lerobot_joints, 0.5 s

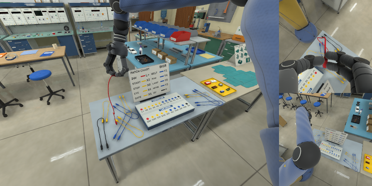R joints 122 17 -109 92 -69 49 116, 713 76 434, -29 22 -93, 59 80 0, 2, tips 0 -14 159, 15 9 160, -15 13 161. Torso joints 725. Base. Head -5 38. Camera 144 -11 752, 78 -7 -62, -9 -100 0
{"j1.pos": 121.8, "j2.pos": 16.7, "j3.pos": -108.9, "j4.pos": 91.9, "j5.pos": -69.2, "j6.pos": 49.5, "j7.pos": 116.2, "grip.pos": 2, "thumb_x.pos": 0.0, "thumb_y.pos": -14.1, "thumb_z.pos": 159.4, "index_x.pos": 15.2, "index_y.pos": 8.6, "index_z.pos": 160.1, "middle_x.pos": -15.2, "middle_y.pos": 13.1, "middle_z.pos": 161.3, "t1.pos": 724.5, "forward.pos": 0.0, "left.pos": 0.0, "turn_left.pos": 0.0, "pan.pos": -5.0, "tilt.pos": 38.1}

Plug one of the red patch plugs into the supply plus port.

{"j1.pos": 106.8, "j2.pos": 33.1, "j3.pos": -98.2, "j4.pos": 99.7, "j5.pos": -61.6, "j6.pos": 42.2, "j7.pos": 136.9, "grip.pos": 0, "thumb_x.pos": 0.0, "thumb_y.pos": 0.0, "thumb_z.pos": 150.6, "index_x.pos": 15.2, "index_y.pos": -2.4, "index_z.pos": 154.3, "middle_x.pos": -15.2, "middle_y.pos": -0.9, "middle_z.pos": 154.5, "t1.pos": 723.6, "forward.pos": 0.0, "left.pos": 0.1, "turn_left.pos": 0.0, "pan.pos": -5.0, "tilt.pos": 38.1}
